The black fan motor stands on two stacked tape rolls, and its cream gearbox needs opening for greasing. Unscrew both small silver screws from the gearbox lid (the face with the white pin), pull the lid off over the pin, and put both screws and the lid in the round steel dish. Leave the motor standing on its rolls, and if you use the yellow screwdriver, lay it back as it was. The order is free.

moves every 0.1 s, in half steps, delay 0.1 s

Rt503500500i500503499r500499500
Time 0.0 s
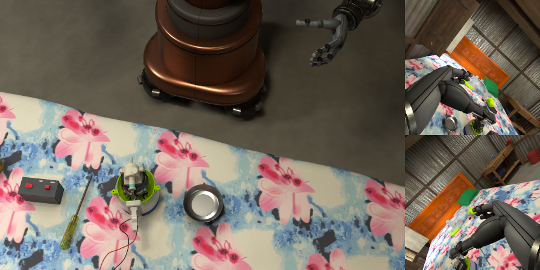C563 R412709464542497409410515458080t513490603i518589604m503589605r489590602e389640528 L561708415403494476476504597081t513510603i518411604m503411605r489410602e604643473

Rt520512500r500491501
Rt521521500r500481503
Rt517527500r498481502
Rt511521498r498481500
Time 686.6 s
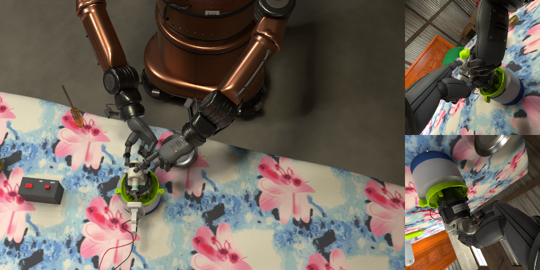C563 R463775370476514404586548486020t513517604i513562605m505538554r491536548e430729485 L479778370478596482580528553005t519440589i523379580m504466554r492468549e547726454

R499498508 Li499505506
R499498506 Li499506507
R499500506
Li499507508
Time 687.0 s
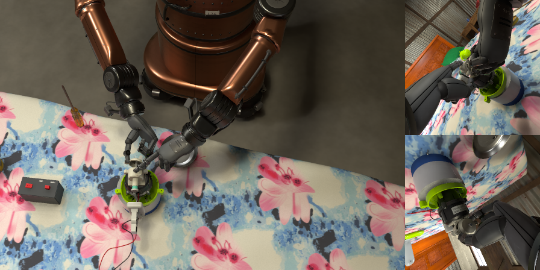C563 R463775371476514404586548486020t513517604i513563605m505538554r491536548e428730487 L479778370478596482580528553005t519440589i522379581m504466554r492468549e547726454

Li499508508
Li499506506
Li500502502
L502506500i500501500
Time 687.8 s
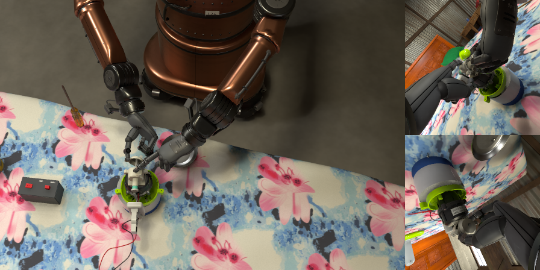C563 R463775373476514404586548486020t513517604i513563605m505538554r491536548e427732488 L479778370478596482580528553005t519440589i523378579m504466554r492468549e547726454

R499500516 Li500505507
R500500518 L500504502
R498500520
R500498518 Li499506507
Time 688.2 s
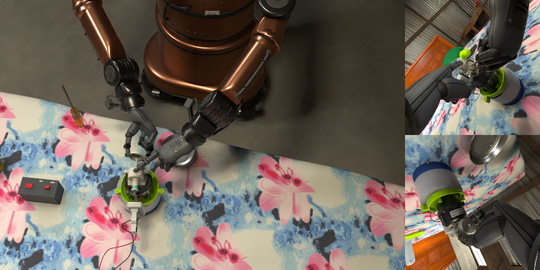C563 R462775376476514404586548486020t513517604i513562605m505538554r491536548e424735491 L479778370478596482580528553005t519440589i523378580m504466554r492468549e547726454

L502504500i499508508
Li499509509
Li499507507
Li499507507
L502506502i500506505
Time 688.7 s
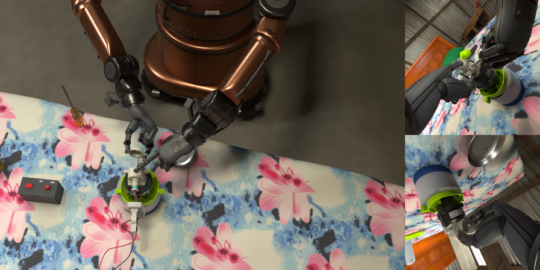C563 R462775378476514404586548486020t513517604i513562605m505538554r491536548e422737493 L479778370478596482580529553005t519440589i522380582m504466554r492468549e547726454

R500500502500500502500 L502504502i500505505
R499502508496488518500
R497504514488476541500
R496506518485468552500 Li501505505
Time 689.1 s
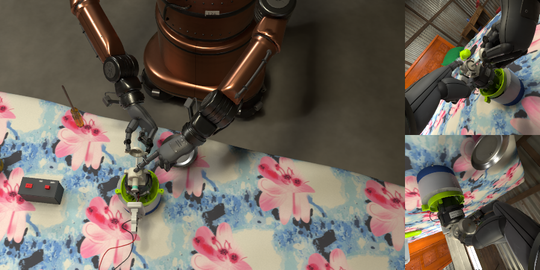C563 R462775379481509402582557490020t513517604i513562605m505538554r491536548e421735493 L479778370478596482580528553005t519440589i522379581m504466554r492468549e548725454

R496508518485466554500
R498508518483466554500
R498508518483466554500
R497510516483466554500 Li500505506
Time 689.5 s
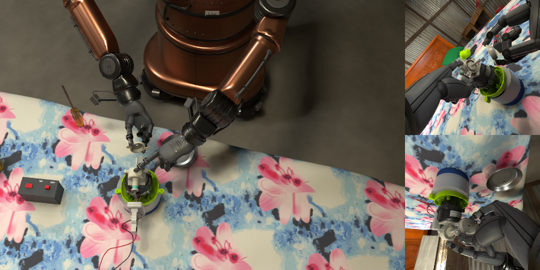C563 R462777383507493401554584498020t513517604i513562605m505538554r491536548e417729493 L479778370478596482580528553005t519440589i523380581m504466554r492468549e548725454

R499510514483466552500 Li499505506
R501510512483464552500
R501512512481462552500 Li498506506
R503512512480464550500 Li499506506
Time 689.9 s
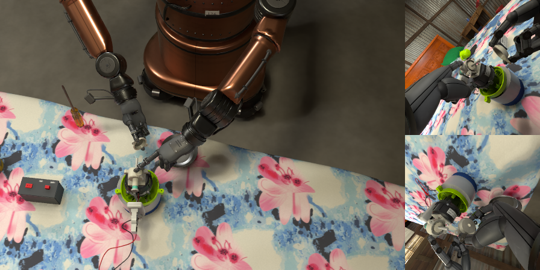C563 R463779387538487408517598494020t513517604i513562605m505538554r491536548e416724493 L479778370478596482580528553005t519440589i522379581m504466554r492468549e548725454

R505514512482464550500
R505512510482462550500
R507512507482462550500 Li500505505
R509514509482462550500 Li501505505
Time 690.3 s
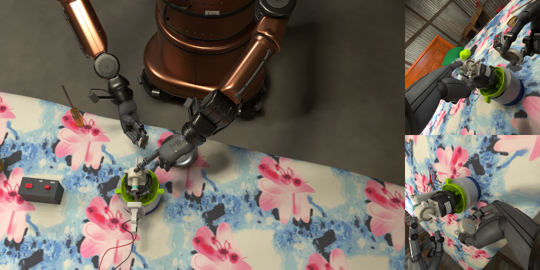C563 R465782390566495425483596479020t513517604i513562605m505538554r491536548e416720492 L479778370478596482580528553005t519440589i522380582m504466554r492468549e548725454

R511512507482460548500
R512512505482460548500 Li501504504
R515514507482460548500
R517514507482460548500
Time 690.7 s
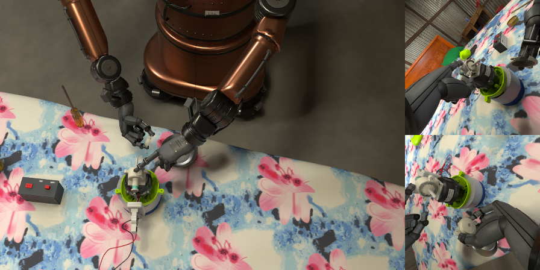C563 R468786392584514448460581457020t513517604i513562605m505538554r491536548e419717489 L479778370478596482580528553005t519440589i523379581m504466554r492468549e548725454

R518514504482458548500 Li500504505
R518514504482458548500
R520514502482460548500 Li499505506
R522516502484458548500
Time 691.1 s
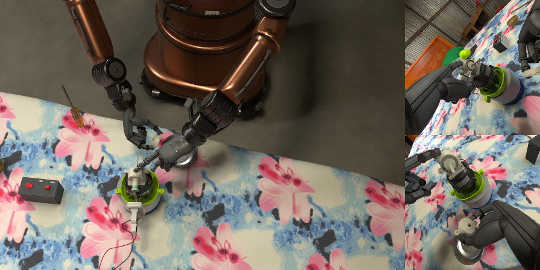C563 R472790394587540472452556432020t513517604i513562605m505538554r491536548e424715485 L479778370478596482580528553005t519440589i523379581m504466554r492468549e548725454

R522516502484458548500 Li499506506
R524518504484458548500 Li499505505
R524518504484458548500 Li500504503
R526518502486458547500
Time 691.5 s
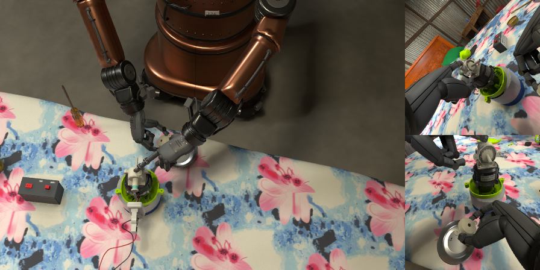C563 R476795395573568492463530412020t513517604i513562605m505538554r491536548e431712481 L479778370478596482580528553005t519440589i522380581m504466554r492468549e548725454

R526520502486458547500
R526524504486458547500 Li500504504
R526526504486460547500 Li500504505
R524530502486462545500 Li500505506
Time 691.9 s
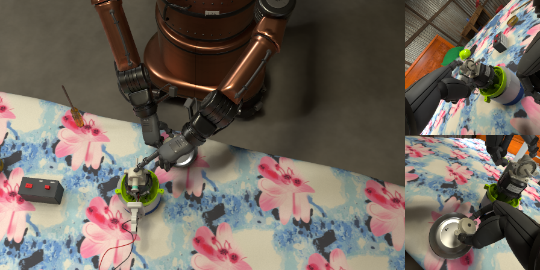C563 R481801396545589502487509401020t513517604i513562605m505538554r491536548e443708476 L479778370478596482580528553005t519440589i522379580m504466554r492468549e547725454

R522534502488464541500 L502504500
R516534503493472533500 Li500505506
R512532501494480525500 Li500505506
R506532499495488514500
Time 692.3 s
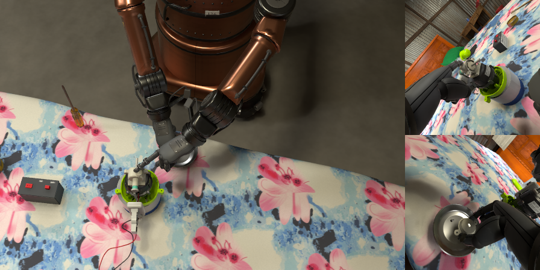C563 R484808397517598502510501400020t513517604i513562605m505538554r491536548e456709474 L479778370478596482580528553005t519440589i523379581m504466554r492468549e547725454

R504530502499496506500 Li499506507
R500520500
R500506500500500500500 Li499507507
Li499505504
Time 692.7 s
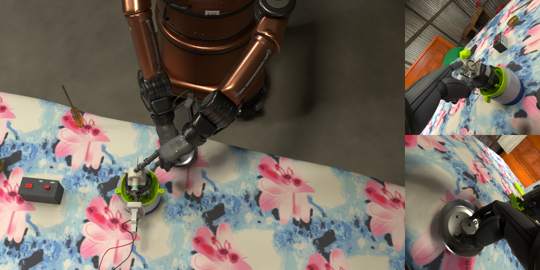C563 R485813397512599501513500401020t513517604i513562605m505538554r491536548e460714474 L479778370478596482580528553005t519440589i523379581m504466554r492468549e547726454

Li499501501
Li499502501
R498502500
R494506501 Li499505504
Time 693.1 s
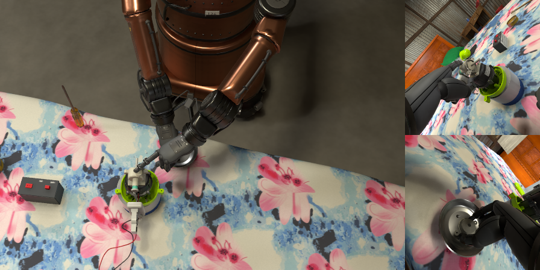C563 R485813397513599501514500401020t513517604i513562605m505538554r491536548e460714474 L479778370478596482580528553005t519440589i522378580m504466554r492468549e547726454

R494508501 Li500505506
R500500500 Li500506507
Li500505507
hold
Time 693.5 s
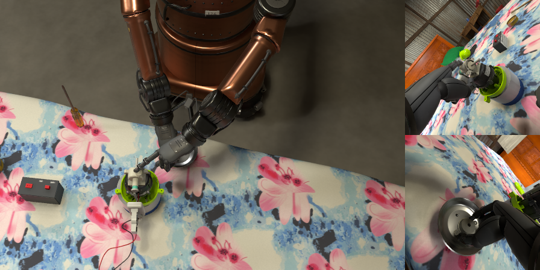C563 R484814397512599502514500401020t514517604i513562605m505538554r491536548e460715474 L479778370478596482580528553005t519440589i522379580m504466554r492468549e547726454

R500500502 Li500505506
Li500506507
Li500507507
Li500506505
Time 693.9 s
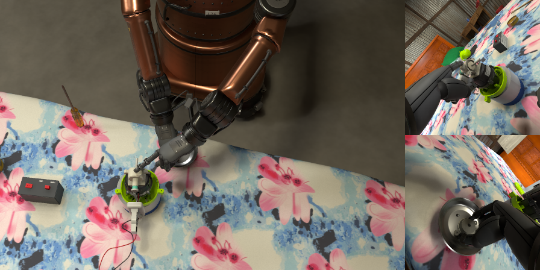C563 R484814397513599501514500401020t513517604i513562605m505538554r491536548e460715474 L479778370478596482580528553005t519440589i523379581m504466554r492468549e547726454

R498502500 Li500501501
R498504500 Li500502501
R500500500
Li499504504
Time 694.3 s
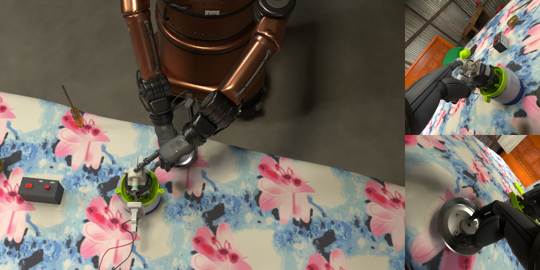C563 R484814397513599501514500401021t514517604i513562605m505538554r491536548e460715474 L479778370478596482580528553005t519440589i523379580m504466554r492468549e547726454

Li499505505
Li499506507
Li499505507
hold
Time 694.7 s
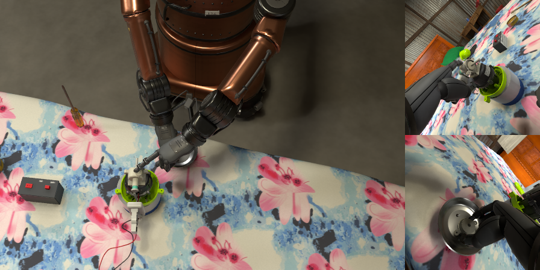C563 R484814397513599501514500401021t514517604i513562605m505538554r491536548e460715474 L479778370478596482580528553005t519440589i522379580m504466554r492468549e547726454

Rt500505500i500495499 Li499506507
Rt500501500i500498500 Li500507507
R500498500t500499500i500501500 Li500503503
Rt500497500i500503500 Li501502501
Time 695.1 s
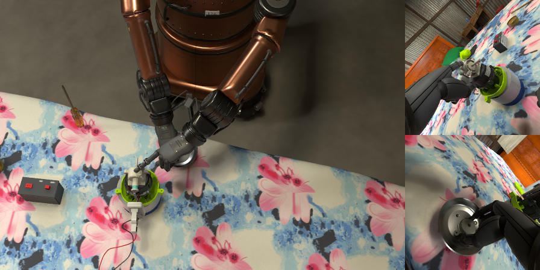C563 R484814397513599502514500401021t513516604i513563605m505538554r491536548e460715474 L479778370478596482580528553005t519440589i522380582m504466554r492468549e548726454

Rt500495500i500505500
Rt500494500i500506500m500499504r500499503
Rt500496500i500504500m500499506r500498505 Li500504504
Rm500499506r501498505 Li499505506
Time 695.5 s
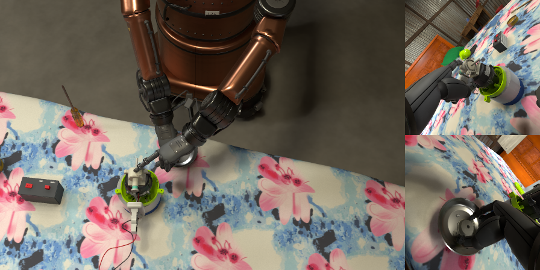C563 R484814397513599502514500401029t513511604i513568606m505537556r491535549e460715474 L479778370478596482580528553005t519440589i523379579m504466554r492468549e547726454

Rm500500504r501499504 Li499506507
Rm500500503r500500503 Li499505506
Rt499500500 L500504502i499505506
Li499505506
hold
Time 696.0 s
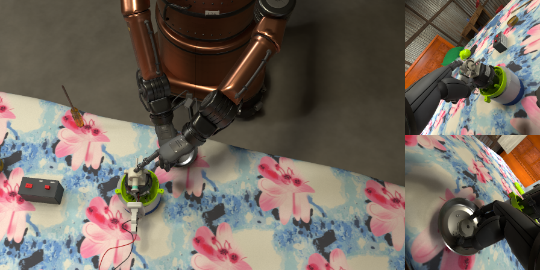C563 R484814397513599501514500401030t513510604i513569605m505537562r491534555e460714474 L479778370478596482580528553005t519440589i522379580m504466554r492468549e547726454

R498494500 Li500506507
R498486500 Li501507507
R498474500 Li501507508
R496464500 Li502508507
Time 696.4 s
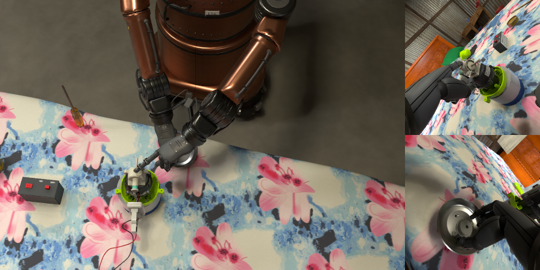C563 R484812397513599502514500401030t512510604i513569605m505537562r491534555e459713474 L479778370478596482580528553005t519440589i522379581m504466554r492468549e548726454

R490456503 Li502507506
R486454503 Li502503502
R492470503 Li501504503
R498490502 L500504502i500503504
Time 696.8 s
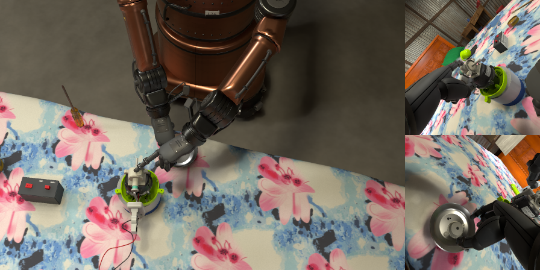C563 R482803397513599501513500401030t512510604i513569605m505537562r491534555e458703474 L479778370478596482580529553005t519440589i523380581m504466554r492468549e548726454

Li499504505
Li499505506
Rt507506500i505507500m500495502r500498494 L500504500i498506507
Rt517511500i504508501m500499506 Li499506507
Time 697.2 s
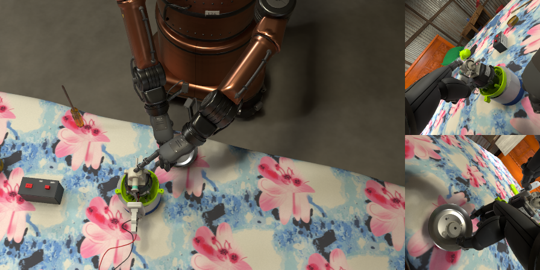C563 R482802398513599501513500401030t512510604i513569605m505537562r491534555e457702474 L479778370478596482580528553005t519440589i522379581m504466554r492468549e548725454

Rt517510499i504510500m499504510 Li499507507
Rt515506499i501508500m499504510 L502504502i499507507
Rt513502498i501508499m499505510
Rt512501497i501506499m500507509 Li500506506
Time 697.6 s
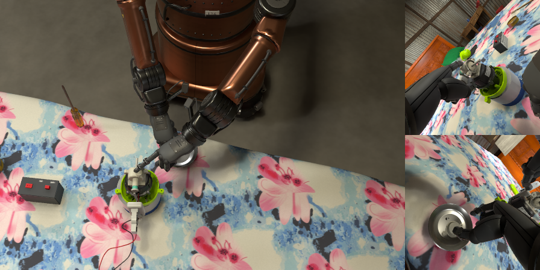C563 R482802398513599501513500401026t530519604i517580606m505537572r491532549e457702474 L479778370478596482580529553005t519440589i522380582m504466554r492468549e548726454

Rt512501497i501506499m500508509
Rt511501497i500505499m500509509 L502504500i501505505
Rt511501496i500505498m500509508
Rt511501496m500510508 Li501504504
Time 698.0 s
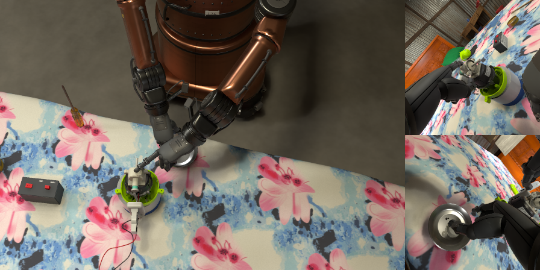C563 R482802398513599501513500401034t545520601i518588605m504545583r491532549e457702474 L479778370478596482580528553005t519440589i522380582m504466554r492468549e548725454

Rt510501495m500511507
Rt509501495i500503499m500512506
Rt509502495m499513505 L500504502i500503503
R496500500498498502500t508502495m499513504 L502502502i499503503
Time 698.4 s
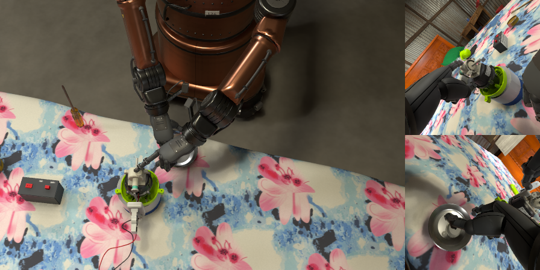C563 R482802398513599502514500401039t557522595i518588605m504558592r491532549e457702474 L479778370478596482580528553005t519440589i523380581m504466554r492468549e547725454

R474498504489496509500t509502494m500510504 L512488505500498498500i499504504
R453494508481494514500t509503493m500507503 L529474509500494498500
R443492511477492516500t509503493m500505503 L551468513500484496500i499502502
R441494509478492518500t508503492m500505503 L564474516500476496500i500498498
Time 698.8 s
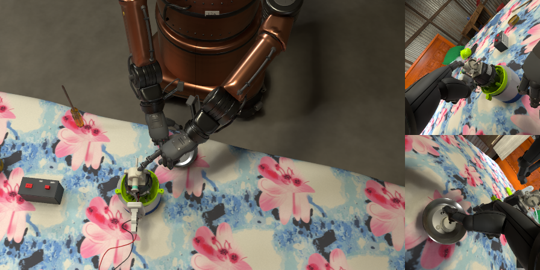C563 R476802398507600494516493402044t568524588i518591603m504572598r491532549e460699474 L482775371479596481579528555003t519440589i522383584m504466554r492468549e554722454

R448500507481494516500t508503492m500505503 L568482520500474496500i500497497e566418500
R458506506485496511500t507503492m500505503 L568488520502474496500e553426507
R462510505489496509500t507504492m500505502 L568494522502474496500e551446513
R462516501491496507500t506504491m500505502 L575496527502472496500e568482520
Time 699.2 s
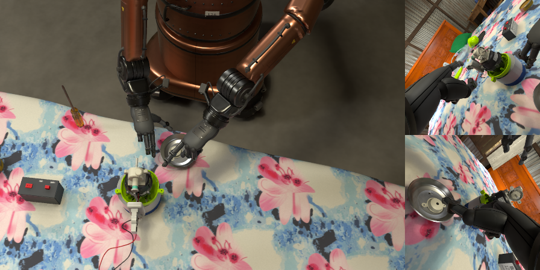C563 R464802399497598480523481404044t578528579i518591603m504578601r491532549e464698474 L497771375487597478568525569004t519440589i522380582m504466554r492468549e569706454

R460528502491498507500t506504491m500505502 L585502531502468496500e581510527
R460532500491498507500t505504491m500505502 L591504532499466494500e581518533
R460532500493498507500t505504491m500505501 L591508534497466494500e573516534
R462532499492498505500t504504491m500505501 L592510536497466494500e567512536
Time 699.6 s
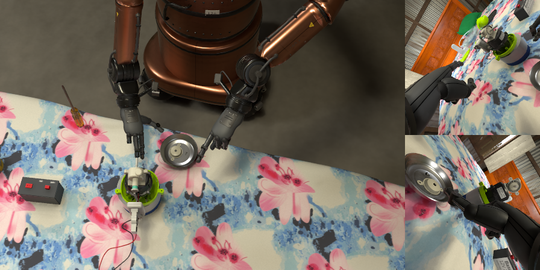C563 R455807399492596472526475407042t586533568i518591603m504585604r491532549e461704473 L516772381496597476552522583005t519440589i522380582m504466554r492468549e586705460

R467528495492498505500t504504492 L592510536499468494500
R481524492t502503494 L594512536499468494500
R493516487498500502500 L594512536499468494500
R503516484 L592514538499468494500
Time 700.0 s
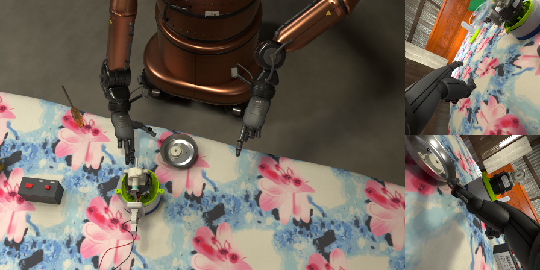C563 R448813398489594468528472408040t591538558i518591603m503590605r491532549e458712474 L537774389506597475530522593005t519440589i522380582m504466554r492468549e599707469

R505512484 L592512536499468494500
R503508490 L592512536499468494500
L585512533499470494500
L554508521502482496500
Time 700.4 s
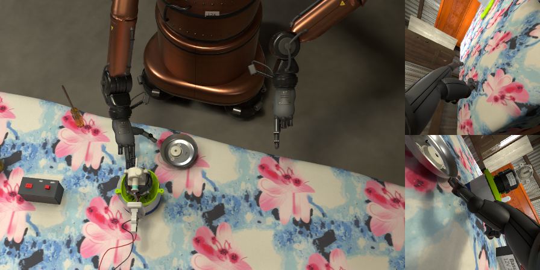C563 R449816394489594468528472408039t590539556i518591603m503590605r491532549e458717474 L557777398516596477507522597005t519440589i522380582m504466554r492468549e609708478

L517502507502494498500
R500498500 L500500500
hold
R502500498498498500500
